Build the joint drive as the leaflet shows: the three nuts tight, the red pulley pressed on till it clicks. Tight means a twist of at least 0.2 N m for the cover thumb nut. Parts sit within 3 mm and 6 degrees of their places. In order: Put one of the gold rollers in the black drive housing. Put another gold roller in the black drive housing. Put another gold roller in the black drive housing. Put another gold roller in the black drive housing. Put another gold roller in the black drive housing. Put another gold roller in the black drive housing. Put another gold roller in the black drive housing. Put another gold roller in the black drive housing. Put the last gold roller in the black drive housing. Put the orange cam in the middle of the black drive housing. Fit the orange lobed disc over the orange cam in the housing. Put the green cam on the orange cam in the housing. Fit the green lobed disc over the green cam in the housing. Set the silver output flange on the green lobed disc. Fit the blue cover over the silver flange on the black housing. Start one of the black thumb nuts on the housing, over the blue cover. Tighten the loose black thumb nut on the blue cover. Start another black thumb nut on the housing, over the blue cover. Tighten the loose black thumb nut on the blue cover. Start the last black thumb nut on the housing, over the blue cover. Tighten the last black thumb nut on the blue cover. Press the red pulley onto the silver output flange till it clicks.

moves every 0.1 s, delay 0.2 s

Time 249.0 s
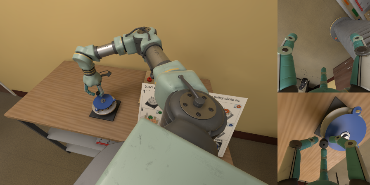C549 R442632365500600500485500401034t500475647i522512646m478513646e511556367 L397561208500600500552500585142t500582647i571459647m429459647e393532144 E442548

R501499499500501500500t500505500i496499500m504498500
R501499499500502500500
R501499499500503500500t500505500m504498500
R501498499500503500500t500505500i497498500m504498500
R501498499500503500500t500505500i497498500m504498500
R501499499500505500500t500500499i497498501m501499500
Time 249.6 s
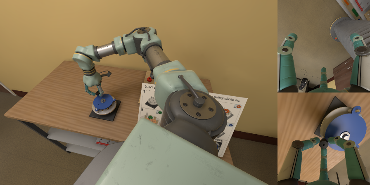C549 R442632365500600500482500402025t500480647i518511646m482511646e511556367 L397561208500600500552500585142t500582647i571459647m429459647e393532144 E442548

R501499499500510500500i497498501m499500500
R501499499500515500500t500506498i497498498m505497498
R501499499500522500500t500512496i490495494m512492494
R501499499500527500500t500514495i487494492m515491492
